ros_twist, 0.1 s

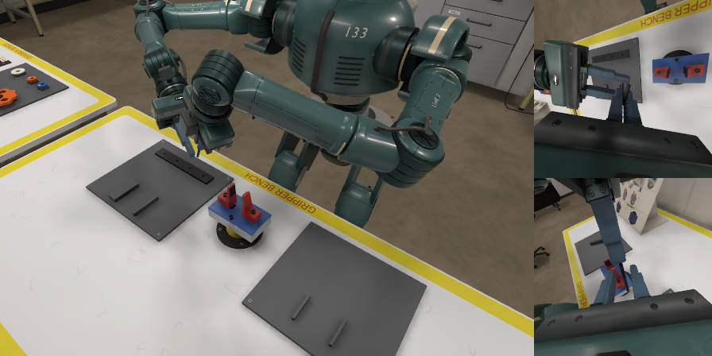R 439 -99 1003, 34 80 -50, 92 -39 0, 25. L 448 -79 1034, -19 -46 -87, 34 80 -49, 4. Base. Camera 825 345 1459, -60 -42 -68, -59 80 3

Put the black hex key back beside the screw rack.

right_twist: {linear: {x: 0.000, y: 0.000, z: 0.000}, angular: {x: 0.00, y: 0.00, z: 0.00}}
right_gripper: {position: 0.025}
left_twist: {linear: {x: 0.000, y: 0.000, z: 0.000}, angular: {x: 0.00, y: 0.00, z: 0.00}}
left_gripper: {position: 0.000}
cmd_vel: {linear: {x: 0.000, y: 0.000}, angular: {z: 0.00}}
